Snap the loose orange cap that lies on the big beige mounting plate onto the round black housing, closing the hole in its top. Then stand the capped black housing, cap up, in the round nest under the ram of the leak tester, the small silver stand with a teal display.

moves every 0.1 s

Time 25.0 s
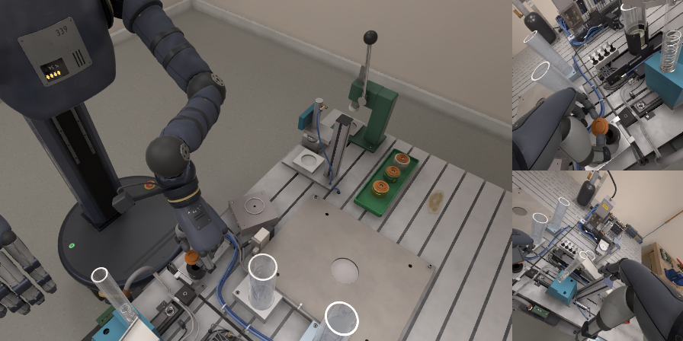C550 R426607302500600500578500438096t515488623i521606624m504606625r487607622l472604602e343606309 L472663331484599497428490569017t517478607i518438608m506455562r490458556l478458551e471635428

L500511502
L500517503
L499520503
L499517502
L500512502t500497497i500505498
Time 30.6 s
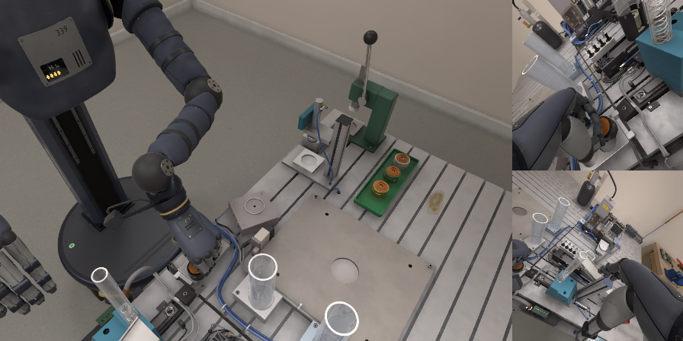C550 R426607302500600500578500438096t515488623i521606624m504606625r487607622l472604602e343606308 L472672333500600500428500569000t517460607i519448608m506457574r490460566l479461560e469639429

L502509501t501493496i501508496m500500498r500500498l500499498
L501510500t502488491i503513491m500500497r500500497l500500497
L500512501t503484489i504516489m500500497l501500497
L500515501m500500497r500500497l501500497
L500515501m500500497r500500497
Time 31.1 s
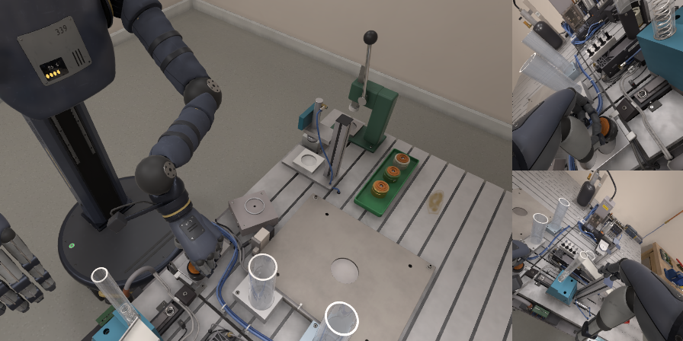C550 R426607303500600500578500438096t515488623i521606624m504606625r487607622l472604602e343606309 L473674333501600498428502569000t517459605i519449606m506457571r491460563l479461556e469640429

Li503515491m500500497l500500498
L499510501m500500497r500500497l500500498
L499504502m500500497l500500498
L499499501m500500497r499499497l500499498
L499495501m500500497l500499498e503494498
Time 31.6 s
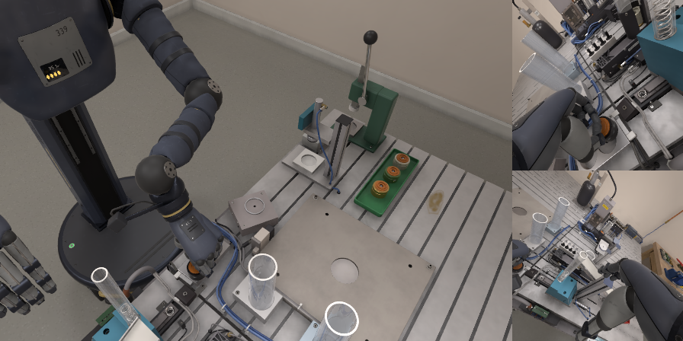C550 R426608302500600500578500437096t515488623i521606624m504606625r487607622l472604602e343607309 L473674333500600499428501569000t517459606i520450607m506457566r490460559l479460553e469640429

L499495501
L500496501t503483489i503514489m500499498r500499498l500499499
Ll500499499
Lm500499499r500499499l500499499
Li503514490m500499499r500499500
Lt502491494i502506494m500500502r500500501l500500501
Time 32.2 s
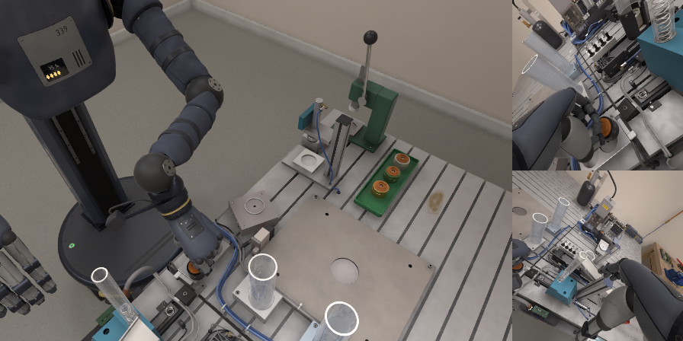C550 R426607302500600500578500438096t515488623i521606624m504606625r487607622l472604602e343606309 L473672333500600500428500569000t517459606i520450607m507455563r490458556l478459551e470639429

Lt500506499i499490499m500501507r500501506l501501503
Lt499518501i497480501m500501506l501502507
Lt499519501i498482501m500501508r500501504l500501504
Lt499515501i498485501r500500502
Lm500500505r500500502l500500502
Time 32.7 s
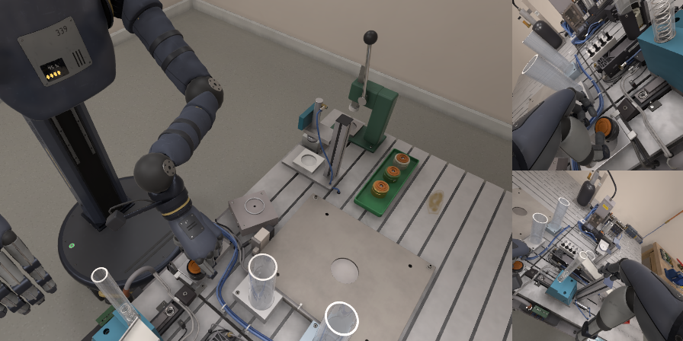C550 R426607302500600500578500438096t515488623i521606624m504606625r487607622l472604602e343606308 L473672333500600500428500569018t516477606i517431607m507457572r490459562l478460556e470639429

hold
Lr500500502
L499503500r500500502l500500501
L498505501l500500501
L498506501
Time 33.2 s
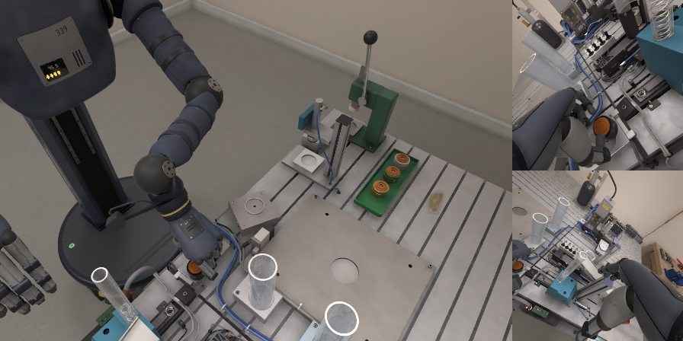C550 R426607302500600500578500438096t515488623i521606624m504606625r487607622l472604602e343606309 L472674333500600500428500569022t516479606i517427607m507457575r490459565l478460559e469639429

L499505500r500501501
L500503500
hold
hold
Lt501495500i501505500
hold
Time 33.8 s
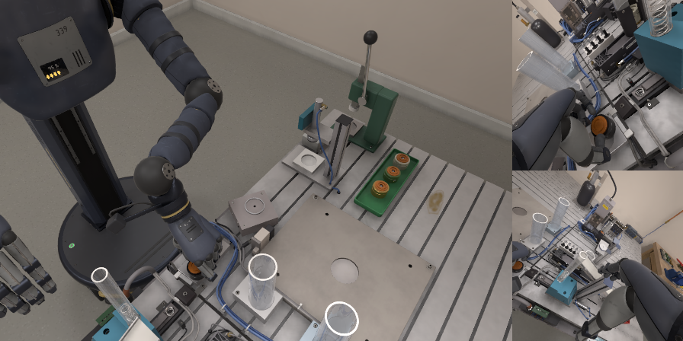C550 R426607302500600500578500438096t515488623i521606624m504606625r487607622l472604602e343606309 L472675333500600500428500569021t516478606i517428607m507457575r490460566l478460559e469640429

hold
Li500505500
Lt500499500i500505500
Lt500503500i499500500
Lt500499499i501501499m500500498r500500499
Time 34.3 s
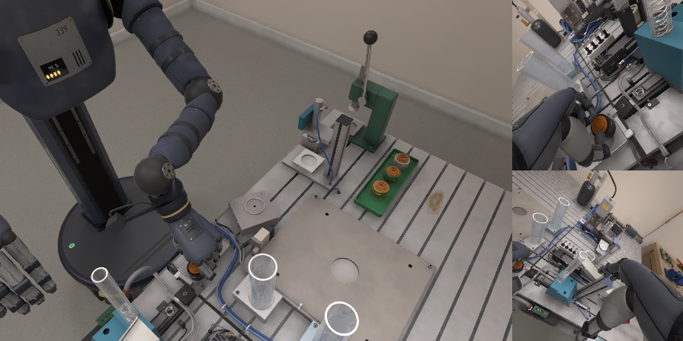C550 R426607302500600500578500438096t515488623i521606624m504606625r487607622l472604602e343606309 L472675333500600500428500569015t517475607i517434608m507457575r490460566l478460559e469640429

Lt500497498i501503498m500500497r500500497l501500497
L500499500t500495499i501505499m500500497
L500497500m500500497r500500497
L500496500i500506498m500500497r500500497l501499498
Lm500500497l501499498
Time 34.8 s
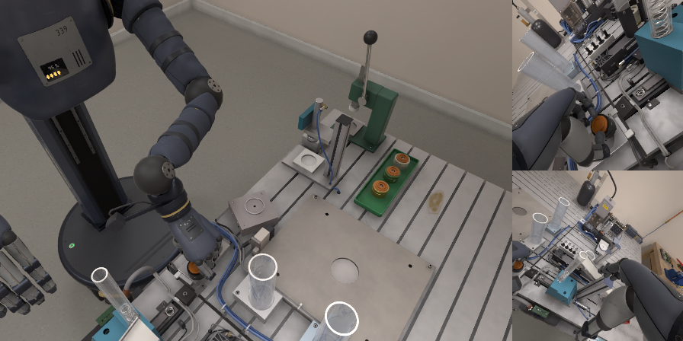C550 R426607302500600500578500438096t515488623i521606624m504606625r487607622l472604602e343606309 L472674333500600500428500569015t517475607i517433608m507456570r490460562l479460556e469639429

Lm500500497r500500497l500500498
Lm500500497r500500497l500500498
hold
L500501500m500500497r500499497l500499498
L500503500
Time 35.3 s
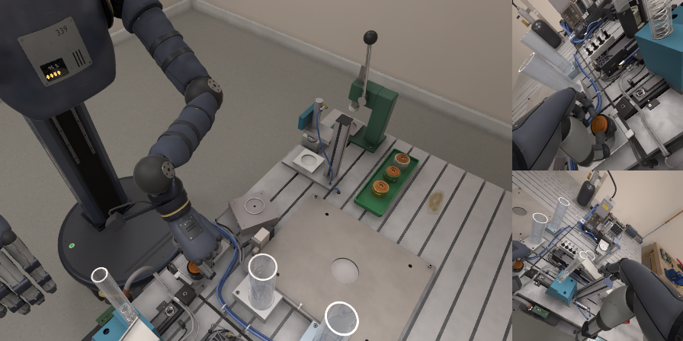C550 R426607302500600500578500438096t515488623i521606624m504606625r487607622l472604602e343606309 L472674333500600500428500569015t517475607i517433608m507456566r490460558l479459553e469639429

hold
Lm500499498r499499499l500499499
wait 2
Lt500498499i500503499
Lt501500500i500501500m500501501r501500500l500501500
Lt500502500i500498500
